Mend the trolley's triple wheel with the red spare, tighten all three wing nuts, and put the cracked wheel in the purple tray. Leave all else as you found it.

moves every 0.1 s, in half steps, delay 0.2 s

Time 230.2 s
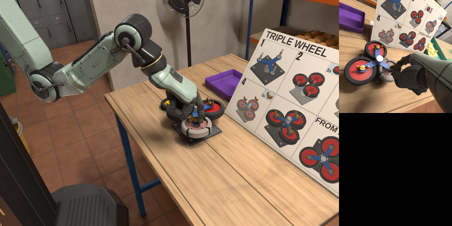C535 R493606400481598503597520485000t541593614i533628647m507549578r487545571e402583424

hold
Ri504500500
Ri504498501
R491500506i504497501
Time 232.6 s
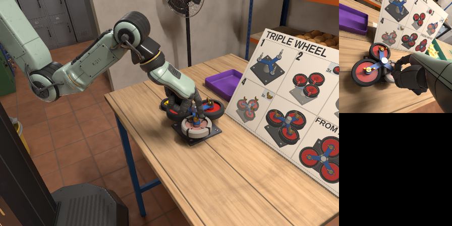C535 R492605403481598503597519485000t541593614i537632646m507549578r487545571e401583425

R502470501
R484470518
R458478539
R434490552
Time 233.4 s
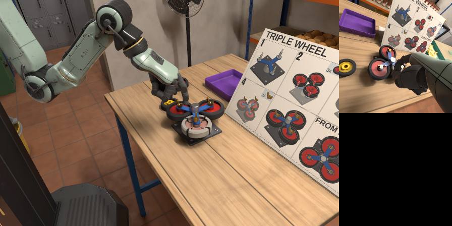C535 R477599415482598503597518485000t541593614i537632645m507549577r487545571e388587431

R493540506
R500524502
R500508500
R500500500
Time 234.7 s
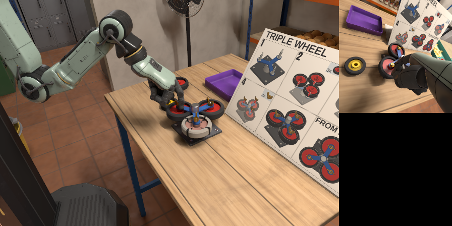C535 R480607420480598503597520485000t541593614i536629646m507549577r487545571e389587432

R468500528i503501500
R457500510
R457502493i502496502
R469500474i501496502
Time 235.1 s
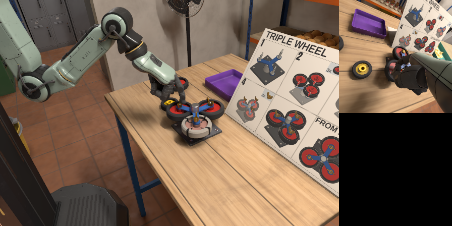C535 R477607427481598503597519485000t541593614i537637643m507549577r487545571e383588434

R485498460i499496501
R505498460
R520496464i497497501
R534498478i497498501
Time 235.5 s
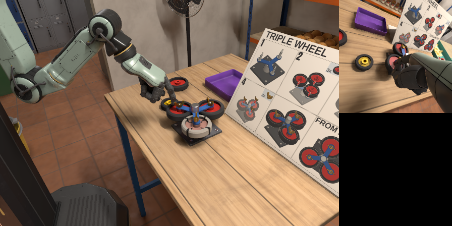C535 R472607421481598503597519486000t541593614i540632645m507549577r487545571e381589433

R540500497i497500500
R537502516i498503499
R527502529
R507500537i501505498
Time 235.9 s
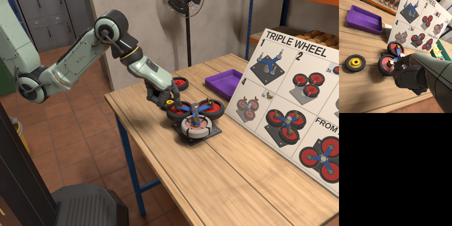C535 R479606418480598503597520486000t541593614i536626647m507549577r487545571e388587432

R487500540i502505498
R470500532i503503499
R459500518
R458502497i503496501
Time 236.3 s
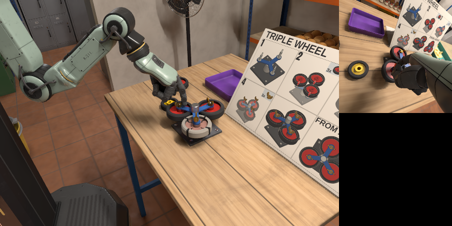C535 R479607425481598503597519485000t541593614i534636643m507549577r487545571e386588434

R464502478
R481502463i499494502
R500502457
R518500463i497497502
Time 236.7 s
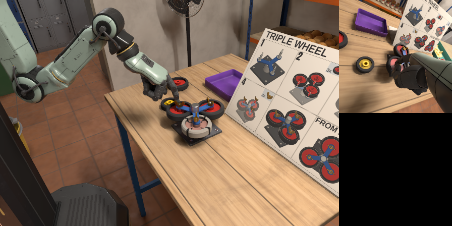C535 R472606424481598503597519486000t541593614i541635643m507549577r487545571e381589434

R531500474i496496502
R538500495i496499501
R537500516i497502500
R524502531i498504499
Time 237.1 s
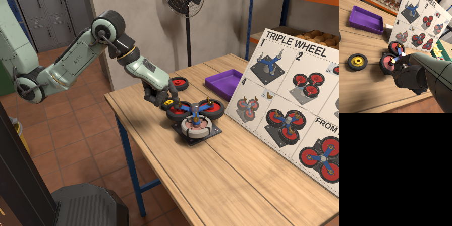C535 R477607417481598503597520486000t541593614i538626647m507549577r487545571e387588432

R509502539i500504499
R491500539i502504499
R473498533i503503499
R462500515i503501499
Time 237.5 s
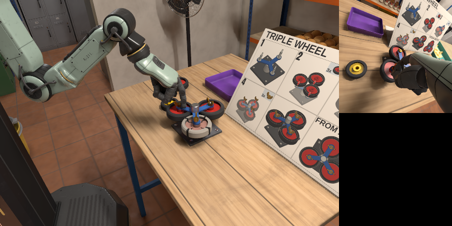C535 R481607424481598503597519485000t541593614i533632646m507549577r487545571e388587433

R458500495i503497501
R464502476i502494502
R475504463i500494502
R496502458i497494502
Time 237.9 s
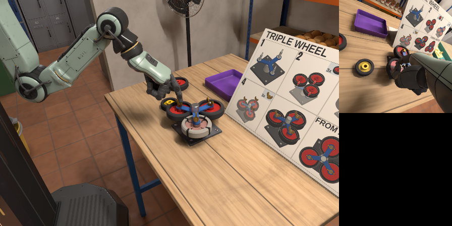C535 R474606426481598503597519486000t541593614i539638643m507549577r487545571e381589434

R515500459i497495502
R529500475i497498501
R537498493i497500500
R536498512i497502499
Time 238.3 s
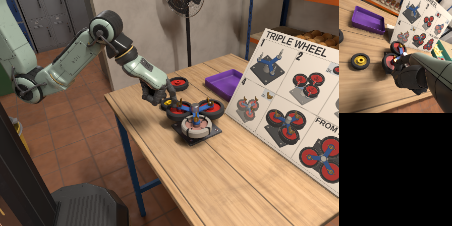C535 R475607418481598503597519486000t541593614i539627646m507549577r487545571e385588432

R527496529i498504499
R511496539
R493498539i502504499
R474500531i502504499
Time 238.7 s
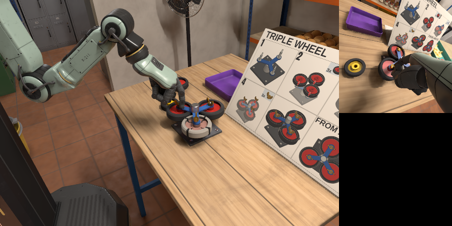C535 R481606421481598503597520485000t541593614i533628646m507549577r487545571e389587432

R461500519i503502499
R459500499i503498501
R461502482i503496502
R476502467
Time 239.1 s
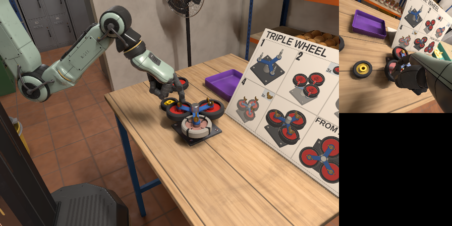C535 R476606426481598503597519485000t541593614i536639642m507549577r487545571e383588434

R492502457i498494503
R512502456i495493503
R528502463i490493504
R535504475i485496503
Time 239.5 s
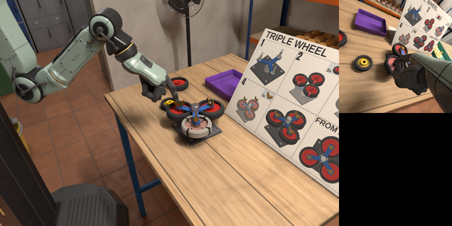C535 R473606421482598503598519489000t541593614i550635643m507549577r487545571e383588433

R538506487i483500501
R532508505i482504500
R521508520i482507499
R496506526i487507498
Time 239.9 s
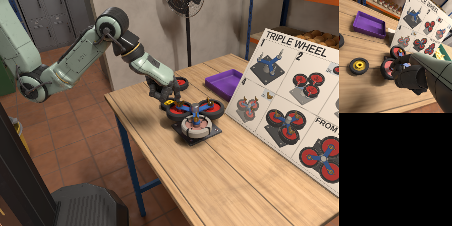C535 R480605421482598504598518491000t541593614i547617648m507549577r487545571e389587432

R477506524i490511497
R481504515i494511497
R491504506i496509497
Ri499508497
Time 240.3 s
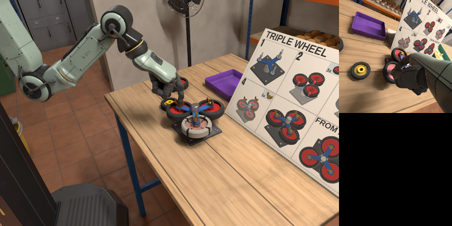C535 R479605426482598503597518486000t541593614i528628646m507549577r487545571e387588433

Ri501507497
R496504501i503507497
R479504505i503504499
R458504506500500502500i504502500
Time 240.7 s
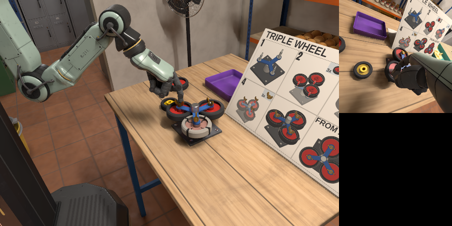C535 R478605426482598503597518486000t541593614i528635643m507549577r487545571e386588434

R458502487i504499500
R471502462i503496502
R493502444i502495502
R514504443i501496502
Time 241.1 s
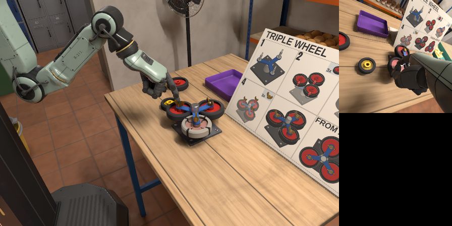C535 R471605425482598503597519487000t541593614i536640641m507549577r487545571e380589434

R535502465i500496502
R546500493i500497501
R541500515i500497501
R529500526
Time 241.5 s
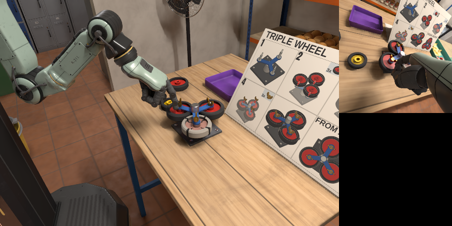C535 R476606416481598504597520486000t541593614i537633645m507549577r487545571e387588431

R512498534i500501500
R496498536
R481498533
R469498526
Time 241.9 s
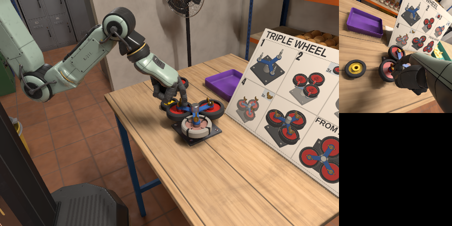C535 R481606423481598503597520486000t541593614i537632645m507549577r487545571e389587433

R461498507i501498500
R459500491i500495501
R471500474
R488502466i500499501
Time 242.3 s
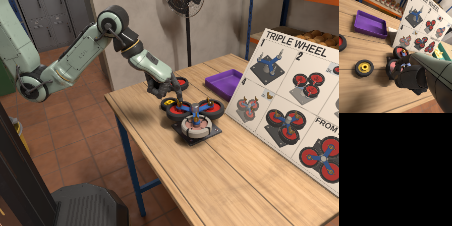C535 R474605426481598503597519485000t541593614i537633644m507549577r487545571e382589434

R511502467i500501500
R524502472
R517500484
hold
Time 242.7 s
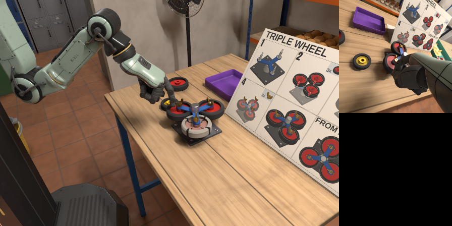C535 R473606419481598504597519486000t541593614i537632645m507549577r487545571e384588432

R500500500
hold
R500498500
R496484501
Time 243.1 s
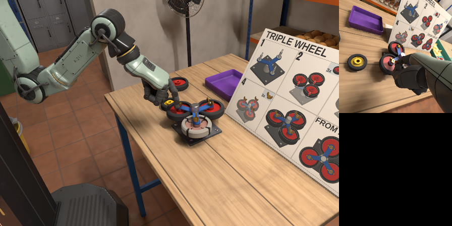C535 R475606418481598503597520486000t541593614i537632645m507549577r487545571e384588432

R494470501
R517468502
R548474501
R574486499
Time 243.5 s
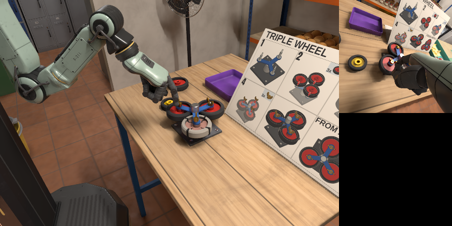C535 R474601418481598503597519486000t541593614i537632645m507549577r487545571e388587431

R585500497
R575512497
R557522499
R531532501
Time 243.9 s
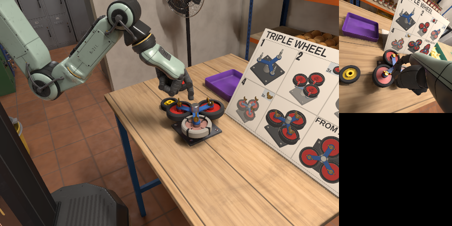C535 R491600418480598503597520486000t541593614i537632645m507549577r487545571e402583429

R509536502
R499526502
hold
hold
